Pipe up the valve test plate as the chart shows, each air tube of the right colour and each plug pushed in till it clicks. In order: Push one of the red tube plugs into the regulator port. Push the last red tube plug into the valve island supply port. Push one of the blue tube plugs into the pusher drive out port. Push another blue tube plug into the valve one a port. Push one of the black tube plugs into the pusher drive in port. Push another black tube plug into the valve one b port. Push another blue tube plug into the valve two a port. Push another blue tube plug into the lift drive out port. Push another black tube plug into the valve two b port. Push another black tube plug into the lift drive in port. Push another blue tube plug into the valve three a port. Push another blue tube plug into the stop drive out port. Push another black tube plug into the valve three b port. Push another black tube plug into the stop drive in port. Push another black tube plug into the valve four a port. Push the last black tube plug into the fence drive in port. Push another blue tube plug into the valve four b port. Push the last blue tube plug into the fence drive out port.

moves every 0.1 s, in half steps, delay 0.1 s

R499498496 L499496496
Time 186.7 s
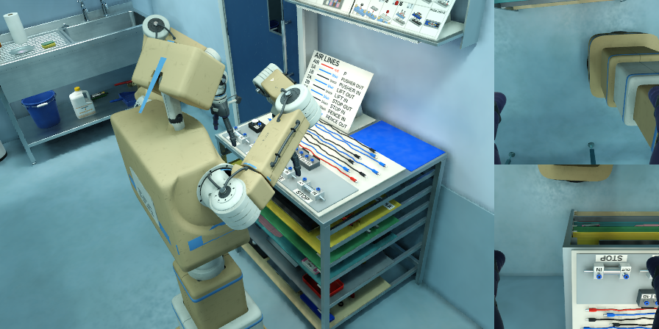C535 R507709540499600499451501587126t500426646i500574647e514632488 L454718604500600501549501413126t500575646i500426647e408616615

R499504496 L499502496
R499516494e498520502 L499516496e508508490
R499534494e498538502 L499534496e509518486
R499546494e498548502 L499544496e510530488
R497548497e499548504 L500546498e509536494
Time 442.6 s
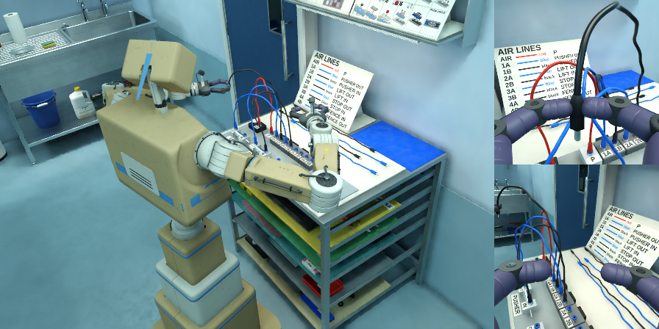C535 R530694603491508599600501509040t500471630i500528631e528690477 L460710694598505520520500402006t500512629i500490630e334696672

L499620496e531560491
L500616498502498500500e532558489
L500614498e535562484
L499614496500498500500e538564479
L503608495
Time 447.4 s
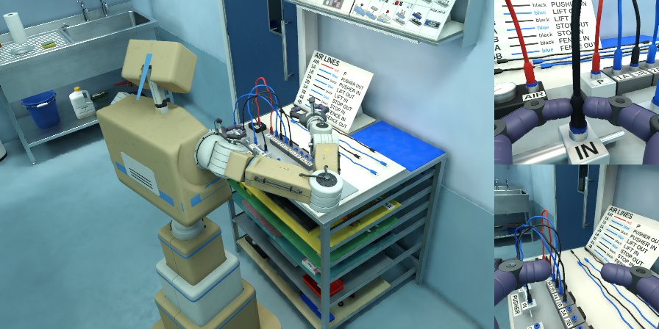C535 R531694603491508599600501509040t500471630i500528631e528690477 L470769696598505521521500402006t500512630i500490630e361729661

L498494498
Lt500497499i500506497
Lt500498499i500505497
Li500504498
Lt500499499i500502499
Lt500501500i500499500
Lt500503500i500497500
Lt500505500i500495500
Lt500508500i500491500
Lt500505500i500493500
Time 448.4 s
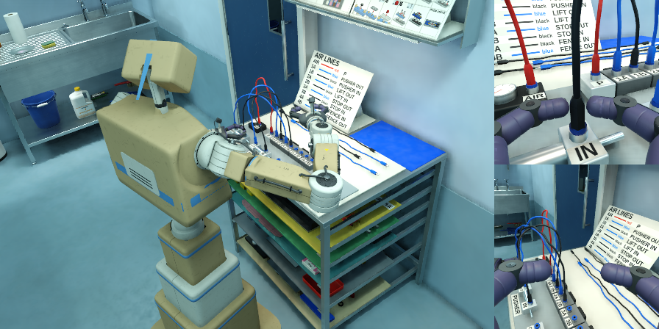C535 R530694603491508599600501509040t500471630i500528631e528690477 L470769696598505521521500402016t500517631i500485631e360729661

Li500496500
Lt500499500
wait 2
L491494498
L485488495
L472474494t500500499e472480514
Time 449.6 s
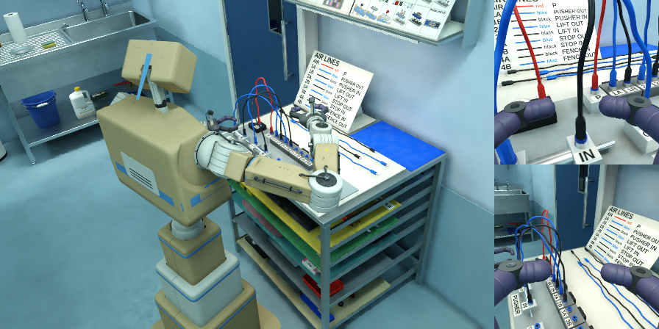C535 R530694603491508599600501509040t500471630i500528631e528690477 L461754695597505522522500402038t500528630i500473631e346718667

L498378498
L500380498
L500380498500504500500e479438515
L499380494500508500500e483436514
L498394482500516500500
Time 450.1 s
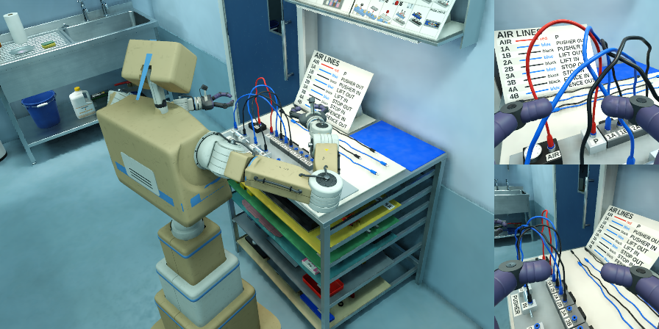C535 R530694603491508599600501509040t500471630i500528631e528690477 L461722695598505521521500402040t500528630i500472631e337701672

L496408466500524502500
L497420439501528504500
L498432418499528504500
L499448424498524502500
L501462442500520502500e507502503
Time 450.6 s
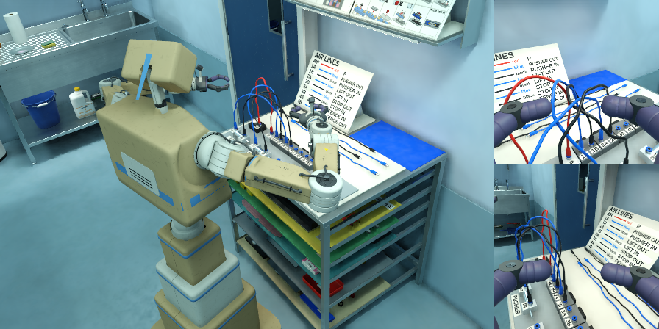C535 R530694603491508599600501509040t500471630i500528631e528690477 L460698682600507502501500400040t500528630i500472631e333690673

L501478467500514502500e509512502
Le504512501
L498496498
hold
hold
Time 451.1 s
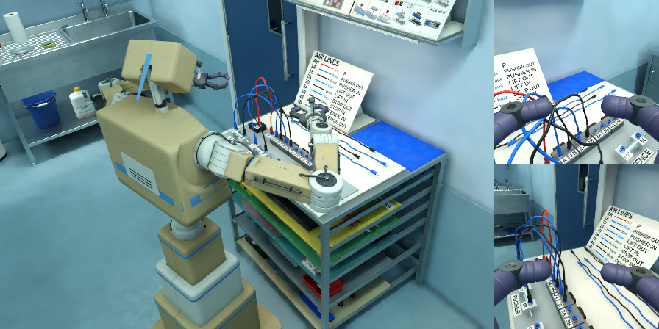C535 R530694603491508599600501509040t500471630i500528631e528691477 L461694674599509492492500400040t500528630i500472631e333691673

B499498504
B498494511
B496489519
B494485528
B492480538
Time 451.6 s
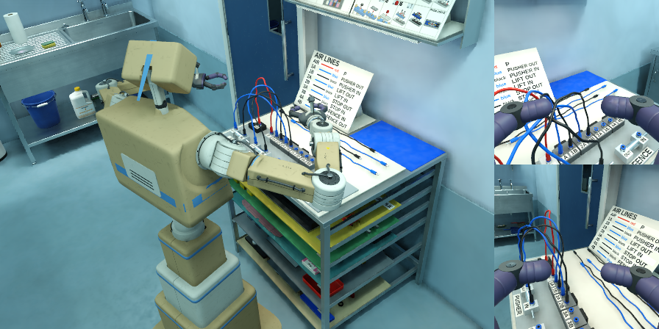C535 R530694605488508599599501512040t500471630i500528631e532690478 L458694673599508495495500400040t500528630i500472631e330691668

B490476546
B489472553
B488468559
B487464565
B486461571
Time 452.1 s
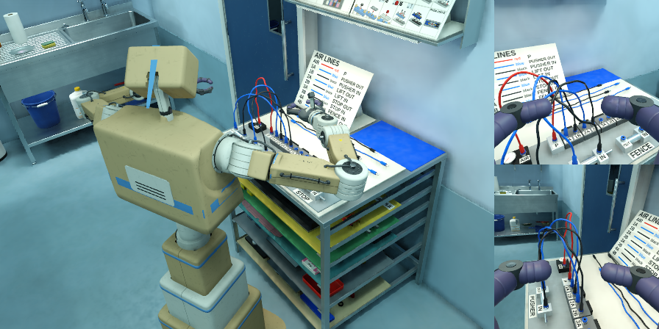C535 R526694611472508596596500528040t500471630i500528631e550690488 L444694667599508510510500401040t500528630i500472631e318691639

B485460575
B484457580
B484456581
B484456581
B484455583
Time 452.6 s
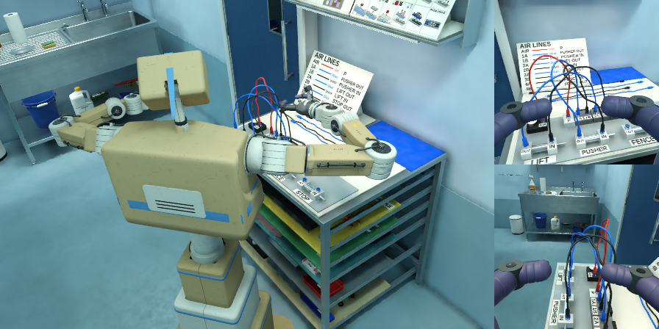C535 R516694621445508583583500556040t500471630i500528631e574691510 L421694650591508540540500408040t500528630i500472631e309691589

B484456582
B485457580
B485457578
B486461572
B487464567
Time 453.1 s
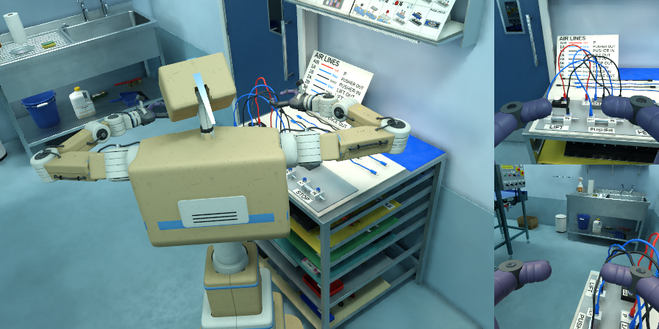C535 R504694628424508564565501576040t500471630i500528631e593691539 L405694630577508563564500423040t500528630i500472631e316691535

B487466562
B488470556
B490475547
B492478540
B493483532
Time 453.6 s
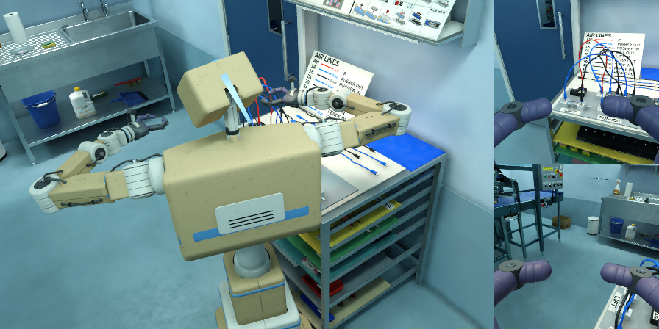C535 R493694631410508544544501590040t500471630i500528631e600691564 L397694608559509580581500441040t500528630i500472631e331691499

B495488523
B497492515
hold
hold
hold
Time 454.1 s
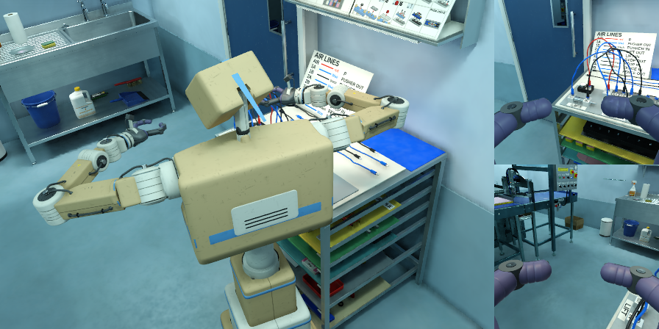C535 R490694631407508536537501593040t500471630i500528631e601691573 L395694601552509585585500447040t500528630i500472631e338691487

hold
hold
hold
hold
hold
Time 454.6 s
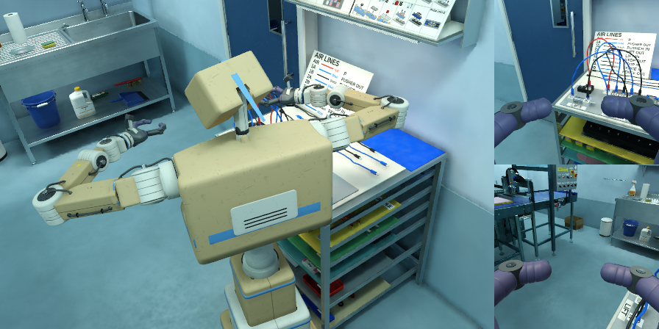C535 R489694631407508537537501593040t500471630i500528631e601690572 L395694601552509585585500447040t500528630i500472631e338691487

R503496493499498494500e489530505
R515498495495500489500e484554502
R524500497495502485500e480558502
R534500498495502485500e479546505
R569502497491498477500e501508496
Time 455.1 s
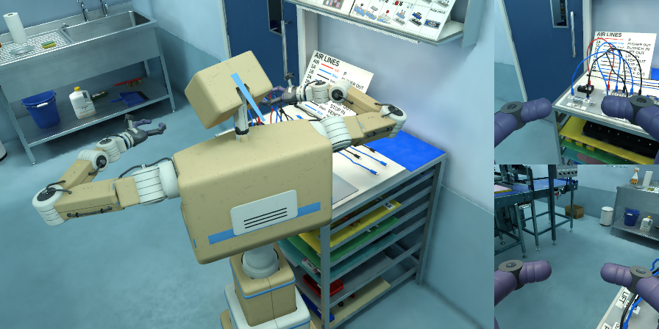C535 R493694631408517536537500593040t500471630i500528631e599699572 L395694601553509585585500447040t500528630i500472631e338690487

R607506492487492468500e527460484
R625512492488488466500
R632516495491484469500
R632522495492482473500
R623522493492484475500
